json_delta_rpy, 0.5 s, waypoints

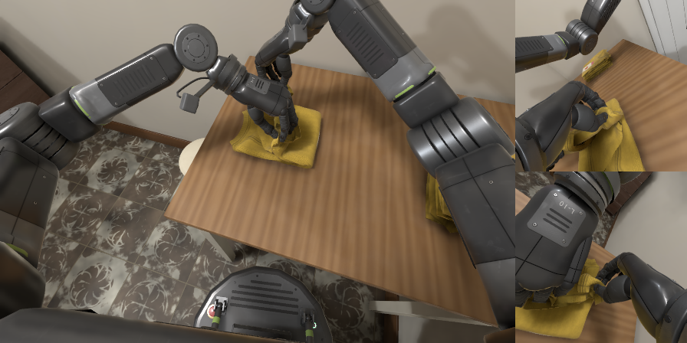R 578 21 100, -5 -19 -98, 27 94 -19, 1, tips 17 41 123, 21 57 126, 4 56 125, -12 51 122, -27 53 109. L 455 10 86, -4 -28 -96, 15 95 -28, 0, tips 15 -42 123, 22 -56 126, 4 -56 125, -13 -50 121, -27 -52 110. Base. Camera 141 12 477, 48 7 -87, 12 -99 -2

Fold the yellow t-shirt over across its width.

{"right": {"position": {"x": -18.0, "y": -92.5, "z": 57.7}, "rotation": {"roll": 0.1, "pitch": 0.1, "yaw": 0.0}, "grip": 0.00, "thumb": {"thumb_x": 0.0, "thumb_y": 11.9, "thumb_z": -4.5}, "index": {"index_x": -1.2, "index_y": -9.1, "index_z": -3.5}, "middle": {"middle_x": -0.5, "middle_y": -4.0, "middle_z": -1.5}, "ring": {"ring_x": 0.0, "ring_y": 0.8, "ring_z": 0.0}, "little": {"little_x": 0.1, "little_y": 0.9, "little_z": 0.0}}, "left": {"position": {"x": -13.6, "y": -69.8, "z": 36.4}, "rotation": {"roll": 5.2, "pitch": -0.9, "yaw": -0.1}, "thumb": {"thumb_x": 0.9, "thumb_y": -11.8, "thumb_z": -4.5}, "index": {"index_x": -1.6, "index_y": 9.7, "index_z": -3.6}, "middle": {"middle_x": 0.2, "middle_y": 4.8, "middle_z": -2.2}, "ring": {"ring_x": 0.3, "ring_y": -0.5, "ring_z": -0.1}, "little": {"little_x": 0.1, "little_y": -0.4, "little_z": 0.0}}, "base": {"forward": -0.1, "left": 0.0, "turn_left": 0.0}}
